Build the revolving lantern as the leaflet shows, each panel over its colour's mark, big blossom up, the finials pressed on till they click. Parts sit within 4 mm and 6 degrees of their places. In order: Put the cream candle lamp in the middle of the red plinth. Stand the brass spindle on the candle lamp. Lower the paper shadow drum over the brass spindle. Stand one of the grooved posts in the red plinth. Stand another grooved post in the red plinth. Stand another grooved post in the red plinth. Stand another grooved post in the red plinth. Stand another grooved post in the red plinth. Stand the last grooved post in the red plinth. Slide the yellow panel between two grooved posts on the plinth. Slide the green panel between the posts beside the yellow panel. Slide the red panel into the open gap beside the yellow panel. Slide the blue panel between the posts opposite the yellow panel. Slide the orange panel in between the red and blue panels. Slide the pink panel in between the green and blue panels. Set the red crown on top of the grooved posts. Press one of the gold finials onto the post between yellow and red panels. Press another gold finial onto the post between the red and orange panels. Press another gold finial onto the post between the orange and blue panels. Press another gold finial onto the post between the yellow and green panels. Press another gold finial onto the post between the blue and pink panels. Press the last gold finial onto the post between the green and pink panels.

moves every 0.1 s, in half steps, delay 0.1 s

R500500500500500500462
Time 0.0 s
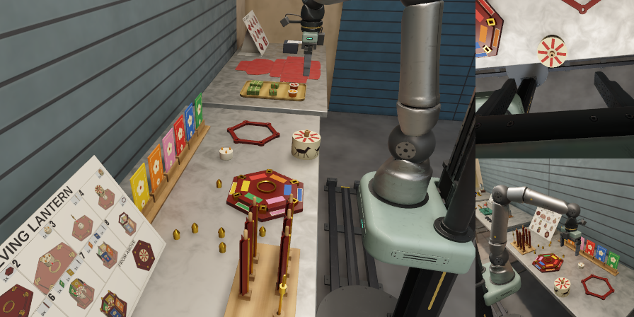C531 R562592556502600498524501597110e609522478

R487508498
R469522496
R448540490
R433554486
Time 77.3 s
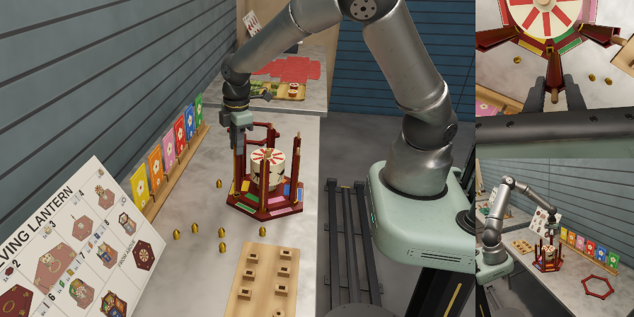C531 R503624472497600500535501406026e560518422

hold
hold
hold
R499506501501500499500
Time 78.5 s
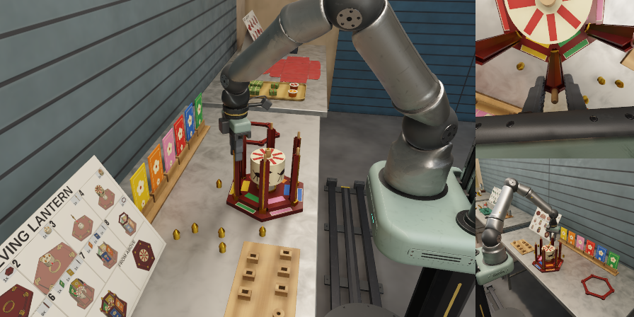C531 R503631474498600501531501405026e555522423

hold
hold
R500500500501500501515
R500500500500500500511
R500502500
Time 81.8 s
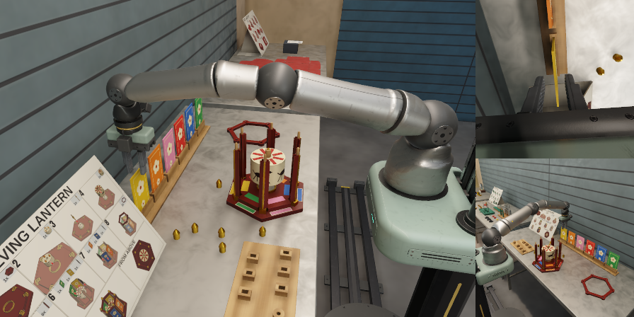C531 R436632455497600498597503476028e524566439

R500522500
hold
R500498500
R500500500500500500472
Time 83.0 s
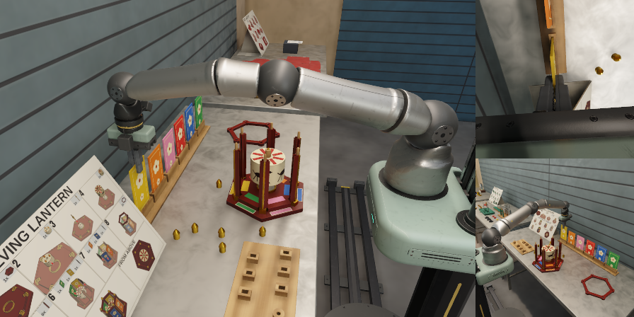C531 R437629455497600498597503476002e525565439

R499480499
hold
hold
hold
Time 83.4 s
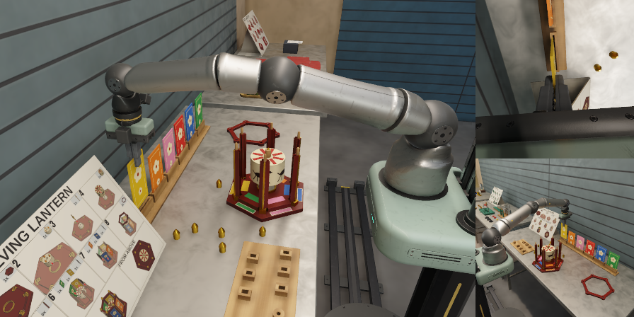C531 R436625455497600498597503476002e525563439

R514488506500486500500e509476486
R531476513500470500500
R543460520500456500500
R548454526501442499500
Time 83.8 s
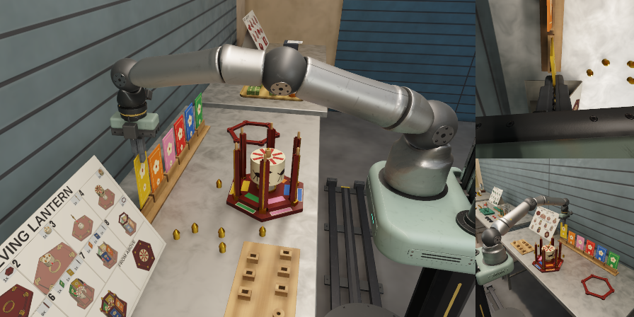C531 R441622457497600498600503492002e527557437

R551456526501432499500
R553458522501430499500
R551460521501428499500
R547464522501428499500
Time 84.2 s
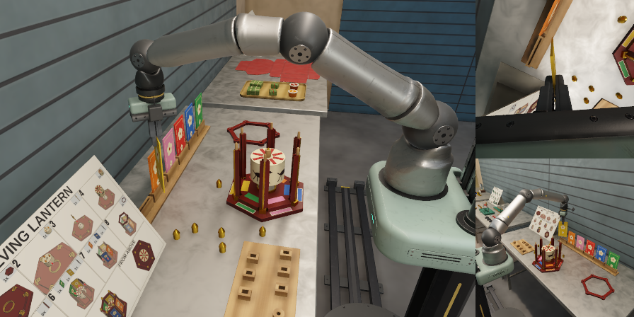C531 R452612463498600497591503541002e536541436

R546464523501428499500
R544464522501428499500
R544466522501428499500e536458513
R544468522501428499500
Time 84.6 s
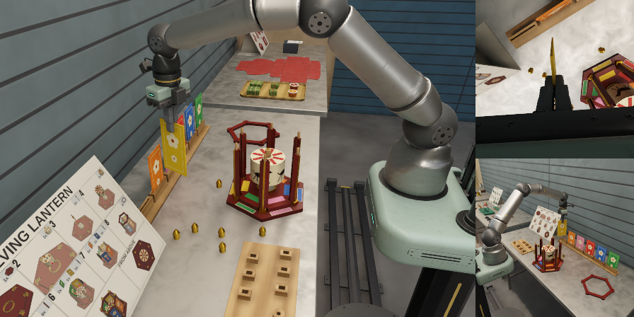C531 R461604468500600498556502583002e545529440

R544470519501426499500
R544468519501426499500
R546470521501428499500
R544470522501428499500
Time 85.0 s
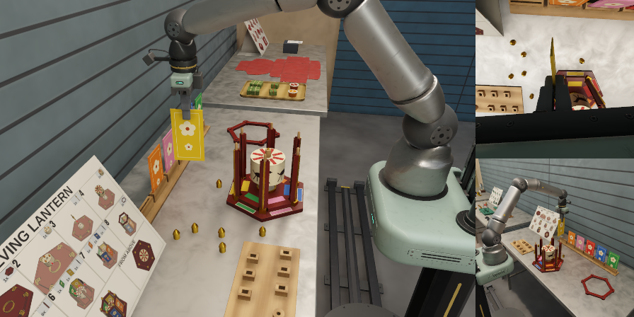C531 R471597473501600499503501600002e554520443

R546470523501428499500
R547470525500428497500
R551472524499428499500
R551474524500428500500
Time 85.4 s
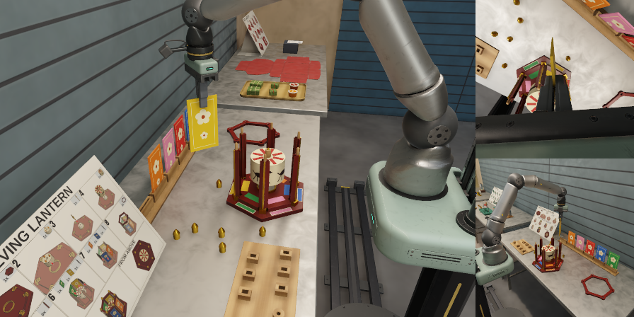C531 R481591478502600501450500587002e564512448

R557476524501428499500
R562478527501428499500
R565484527500434500500
R561490526500442500500
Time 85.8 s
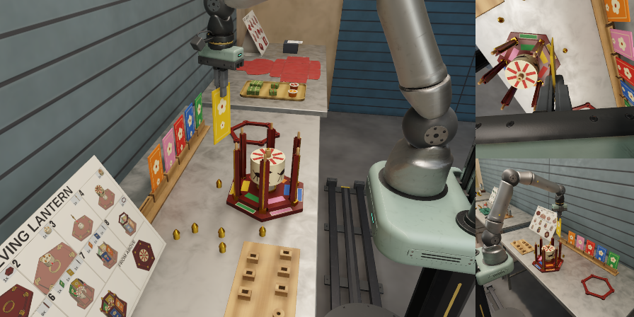C531 R493586483501600502412500548002e575506452

R549496521501456499500
R535500517501470499500
R519500509
R506500503499496499500
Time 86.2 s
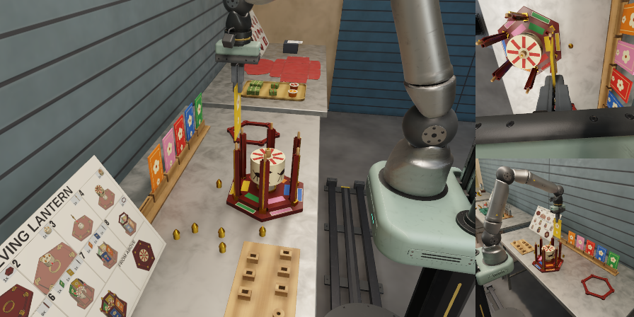C531 R503585487501600503402500520002e584503453

hold
R499500499500500500500
R500502500
R500514500
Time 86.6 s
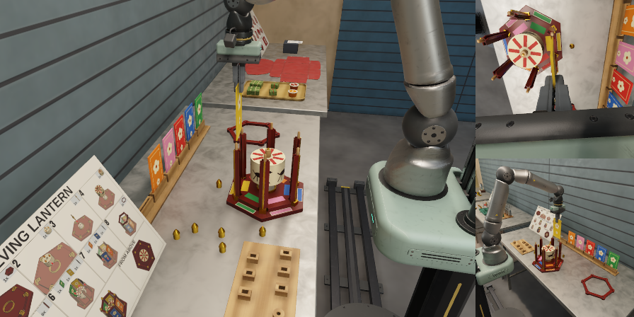C531 R503585487501600503402500520002e584502453

R500524500501502501500
R499524499
R500518497
R499516499
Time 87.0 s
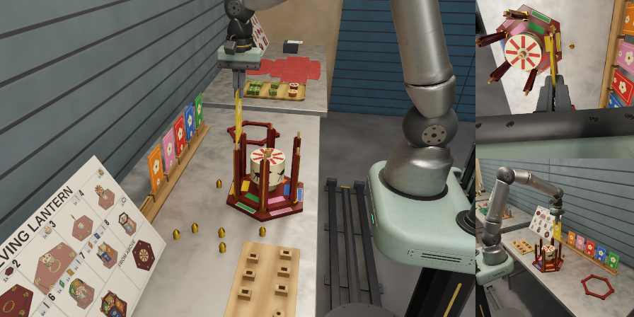C531 R503590487500600503402500521002e584503453

R500516500
R500520500
R499526501
R499536501
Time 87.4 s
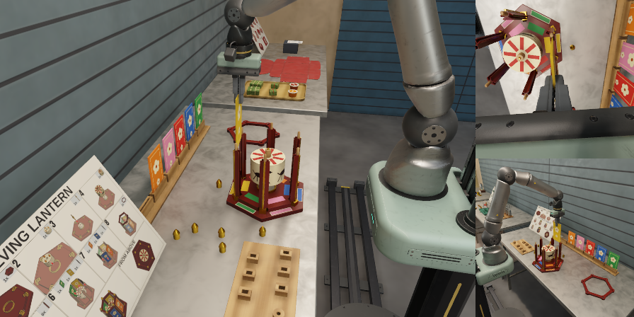C531 R503594487500600503402500521002e582503453

R501546501
R503556500e477510499
R501562499
R500562500
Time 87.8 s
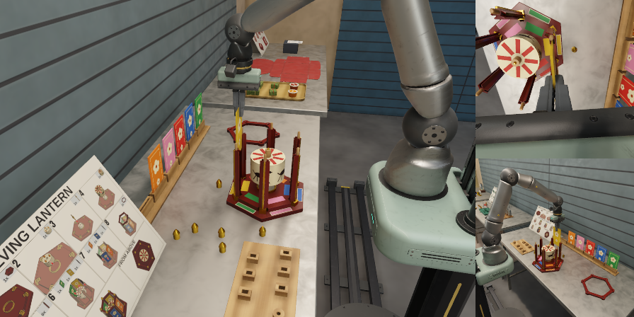C531 R503605487500600503402500521002e579505454

R499560501
R500554500
R503548500
R504542502
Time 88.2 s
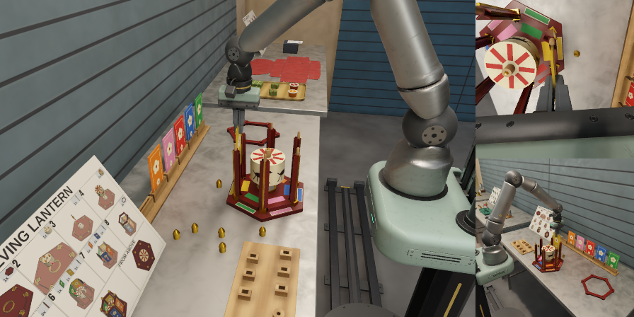C531 R503618487500600503402500521002e573508455

R501538501
R500532500
R501528499
R500524500
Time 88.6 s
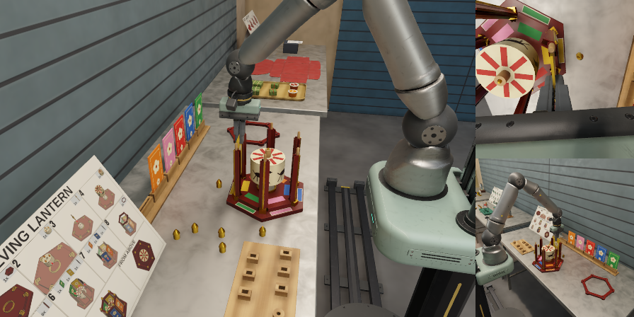C531 R503626487500600503402500521002e568510457

R499524501
R497524500
R497522500
R500514500
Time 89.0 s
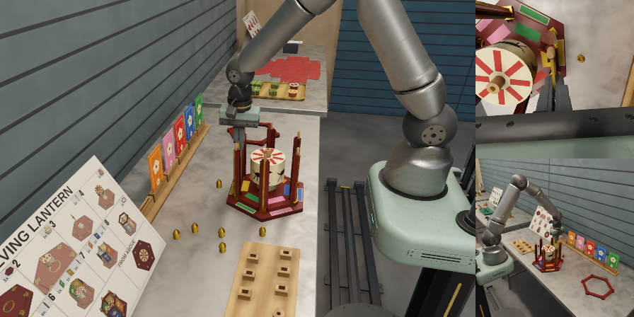C531 R503631487500600503402500521002e565512458

hold
R500504500
hold
R500504500500500500520
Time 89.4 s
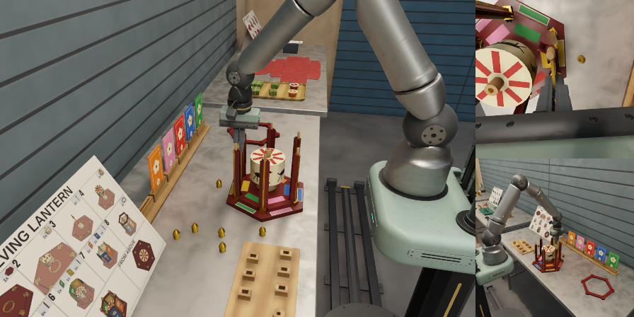C531 R503632487500600503402500521002e565513458

hold
hold
hold
R500500500
R500480500
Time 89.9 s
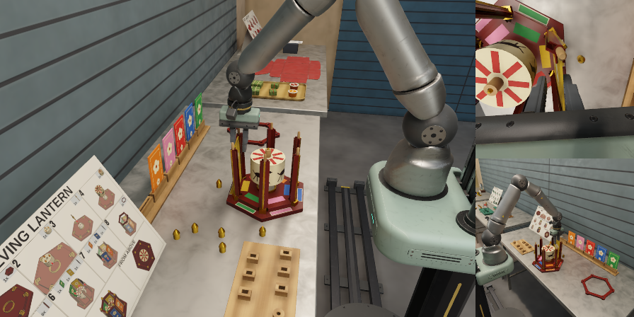C531 R503632487500600503402499521022e565513458

R496460501
R477454505
R452464506500500500506
R417478510
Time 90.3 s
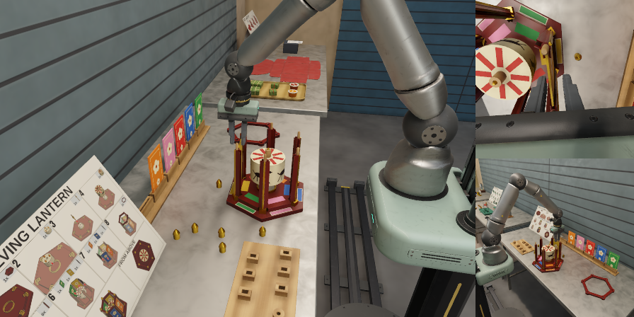C531 R501625488500600503402499521022e567511458

R393488516500502500500e432548505
R377498517
R373506515500502500500
R376514515
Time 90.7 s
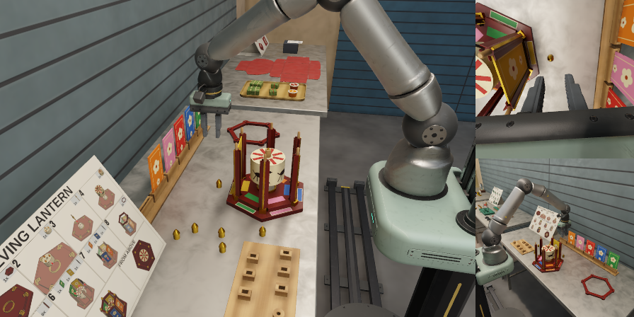C531 R479622490501600503402500522028e554521459

R381518511
R393516511500502503500
R407514514
R429508514
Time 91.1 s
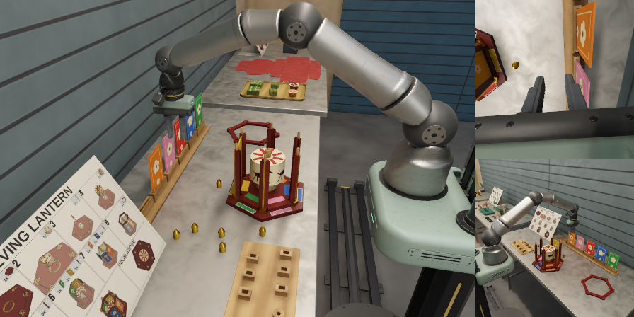C531 R453625493501600503403500523028e537542464

R450506508
R473502503
hold
hold
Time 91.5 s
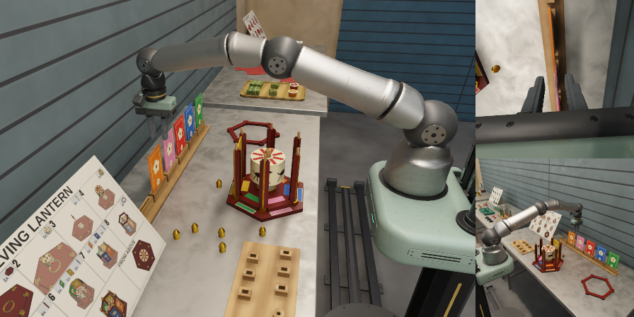C531 R442626495500600503403500523028e529559467

hold
B500499500
B500494500
B501486500
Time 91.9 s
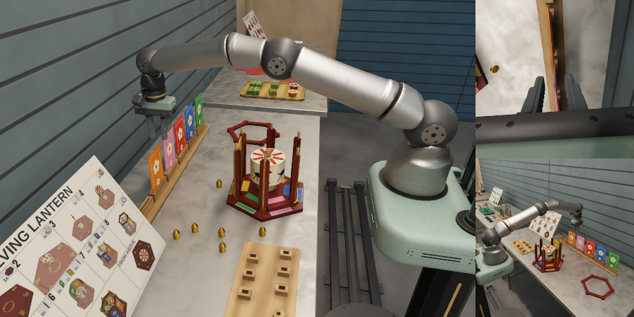C531 R442626495500600503403499523028e530559467

B501476500
B500466500
B500457500
B500450500
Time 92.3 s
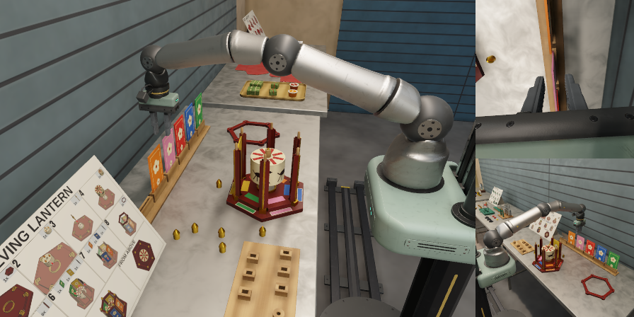C531 R444626505500600503403499523028e531559476

B500444500
B500439500
B501435500
B501433500
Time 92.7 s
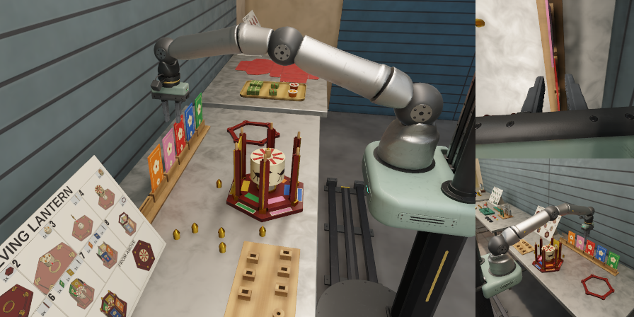C531 R449626528500600503403499523028e536559500

B500433500
B500434500
B500436500
B500440500
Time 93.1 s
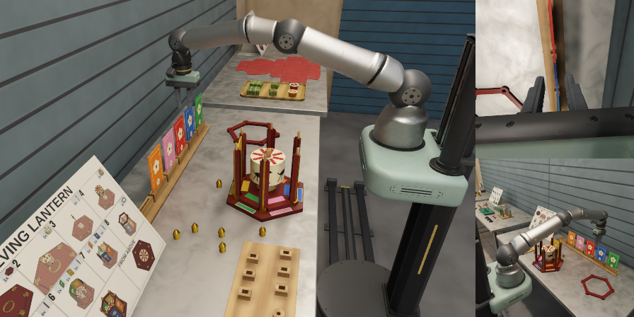C531 R454626558500600503403499523028e542559529

B501446500
B501453500
B500460500
B500469500
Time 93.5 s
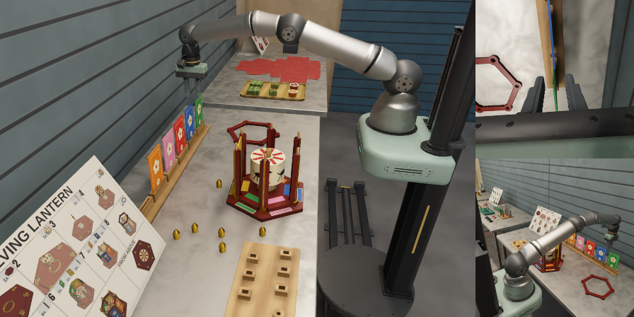C531 R459626582500600502403499523028e547559553

B500478500
B500488500
hold
hold
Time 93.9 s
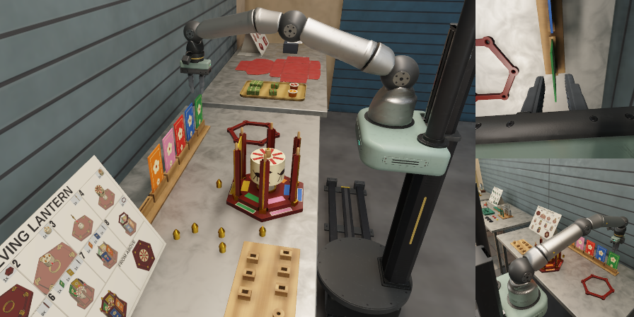C531 R461626592500600502403499523028e549559563

hold
hold
hold
hold
R504524504
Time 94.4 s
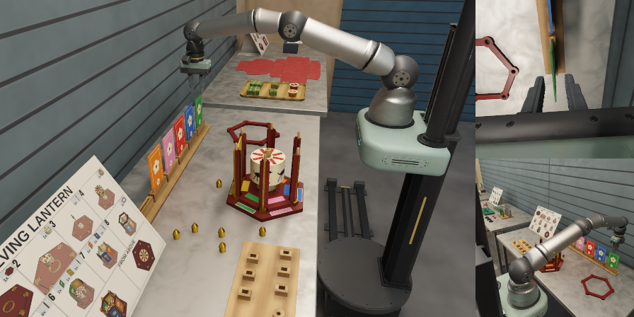C531 R461626591500600503403499523028e549559563

R507546507499502499500
R507550507
R503540503500500500500
R501522501
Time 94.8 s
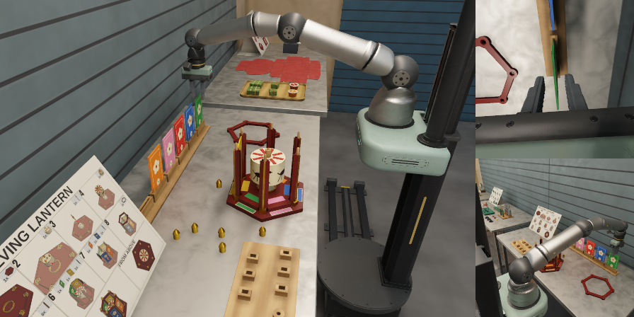C531 R462634593501600502403500524028e548561564

hold
R500500500
R501500499500500500472
hold
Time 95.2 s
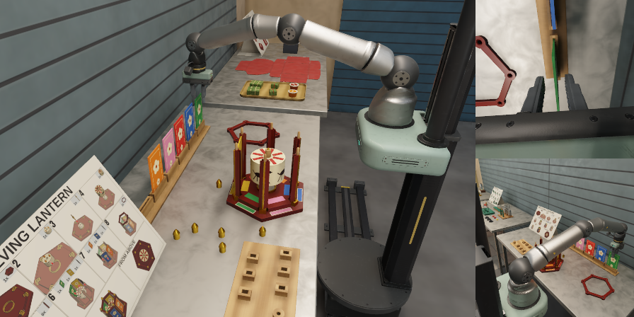C531 R462636593500600502403500524028e548562564

hold
hold
R500496500
R499478501
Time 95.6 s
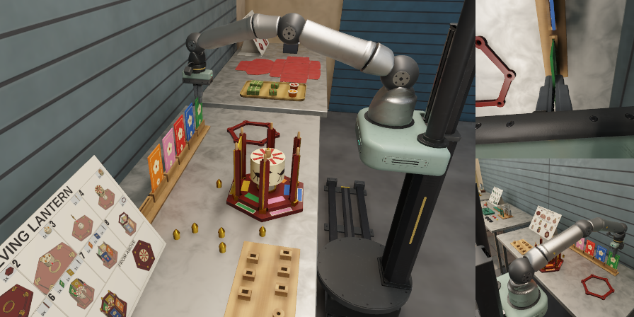C531 R462637593500600502403499524002e548561564

R498456504
R500448503
R501454501
R500472500
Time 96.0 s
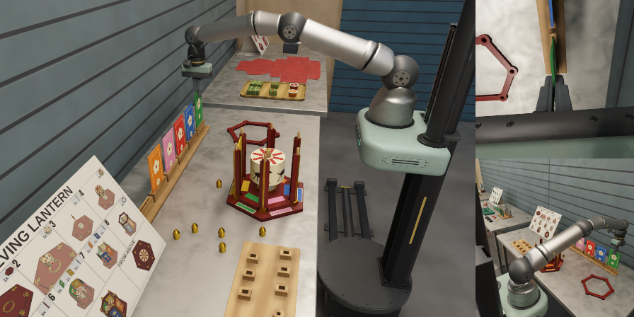C531 R462629593500600502403500524002e549560565

R500490500
hold
hold
R511494482500508500500
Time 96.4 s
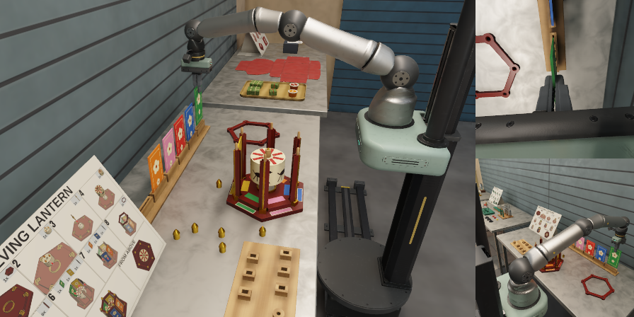C531 R462625593501600502403500524002e549559565

R523486460500516500500
R538474441500526500500
R546468429500536500500
R549462415499546499500
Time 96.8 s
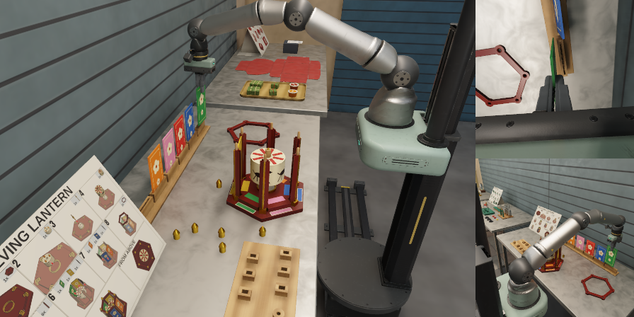C531 R467623586500600502406500535002e553547559

R551458402499552499500
R553456406500558497500
R552454412499562499500
R552456409499564499500e551446434
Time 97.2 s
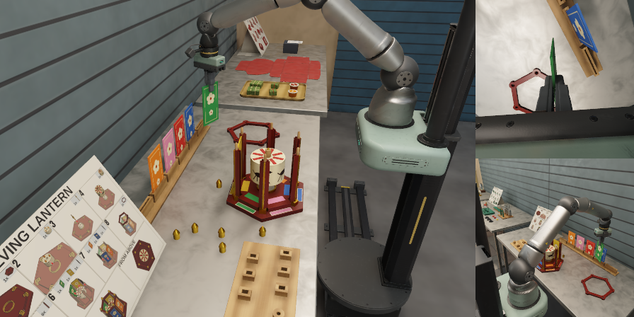C531 R478614566501600501427500568002e563529545

R551458405499566499500e553454433
R550458403499566499500
R550456406500568497500
R553458406500568497500
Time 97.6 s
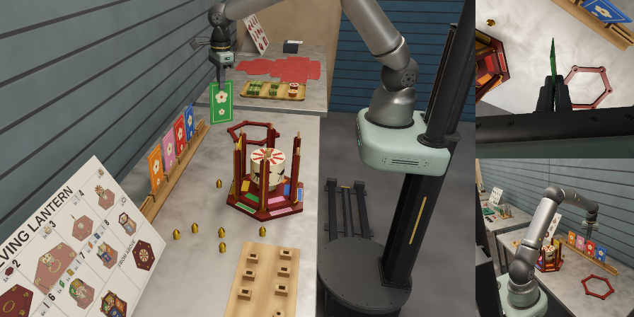C531 R490604546501600500468501595002e575518531

R553460406499566499500
R552462409499564499500
R551462410499562499500
R551462410500558500500
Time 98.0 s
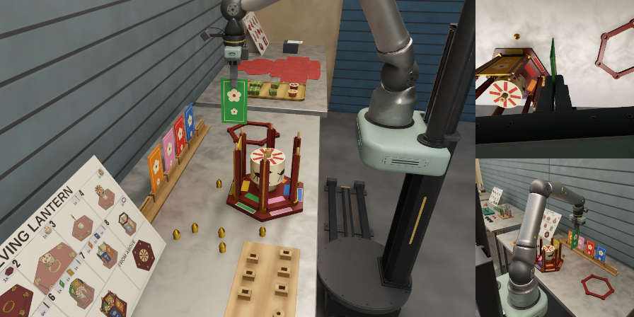C531 R502595526502600498518501598002e588511522

R552460412500554500500
R551462419499546499500
R544466430499536499500
R531474448500526500500
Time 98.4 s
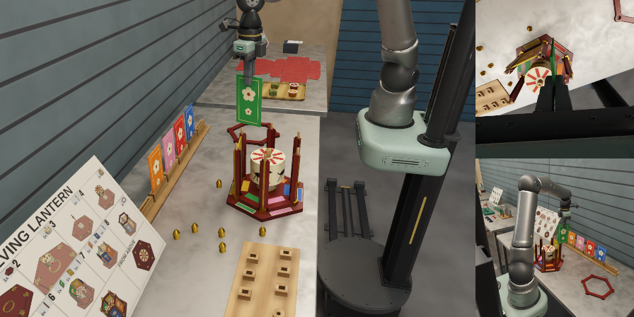C531 R513587506501600498556501583002e600506518

R520482463500516500500
R508492482
R502498496499502499500
hold
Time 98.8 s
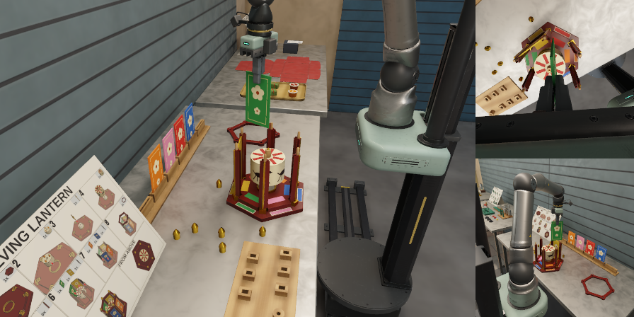C531 R518583498501600497566502575002e604505517

hold
B500502500
B500510500
B500523500
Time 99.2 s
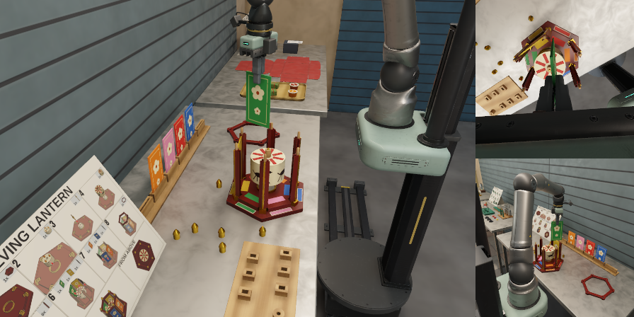C531 R518583498501600497566502575002e604505516

B500538500
B499549500
B499552500
B500548500
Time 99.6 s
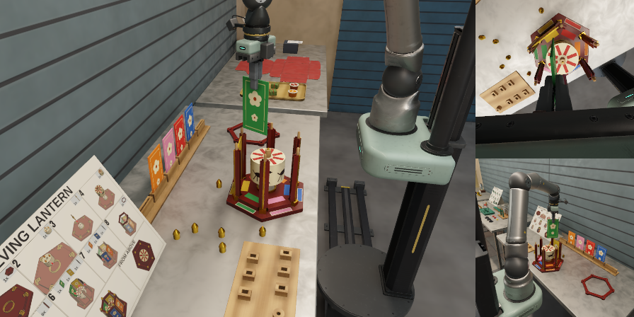C531 R515583483501600497566502575002e601505502

B500537499
B500522499
hold
hold
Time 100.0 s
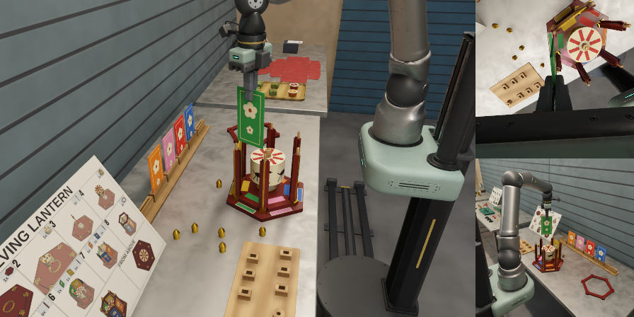C531 R512583466501600497567501575002e597505485

hold
hold
hold
hold
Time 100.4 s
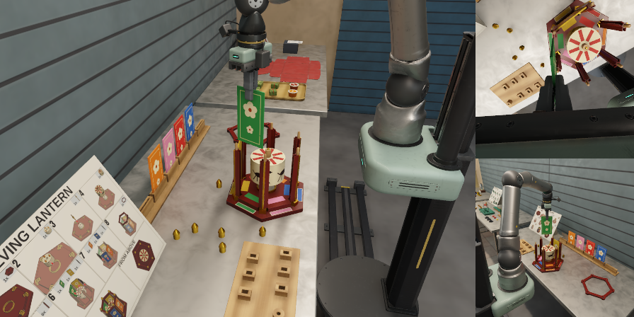C531 R512583467501600497567502575002e597505486

R501516504
R501530507
R503534506
R503530503501500501500
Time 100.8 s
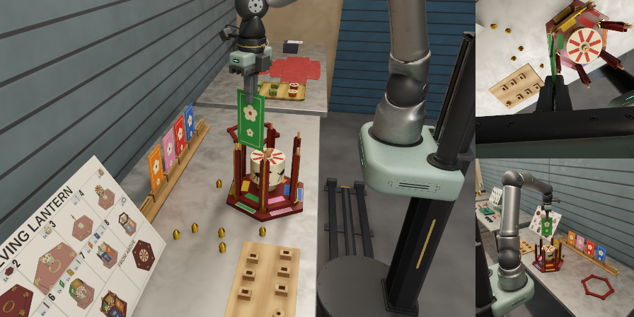C531 R512586468501600497566501575002e597505485

R501522501
R503516500
R501516499
R500518500
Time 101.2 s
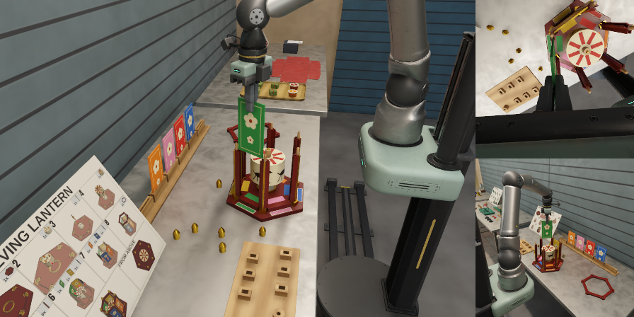C531 R513591468501600498566501575002e596506485

R499528501
R497540500
R497554497
R497564494
